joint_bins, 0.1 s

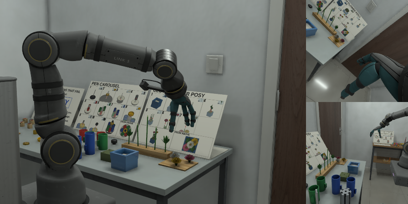R joints 35 -15 -13 118 29 54 -60, 345 -200 248, 0 0 -100, 100 0 0, 81, tips 13 -10 103, 18 89 104, 3 89 105. Torso joints 490. Base. Camera -529 -756 491, 79 59 -16, 61 -80 2

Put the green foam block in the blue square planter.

127 125 132 130 126 127 134 255 128 130 129 128 126 129 128 125 128 128 128 128 128
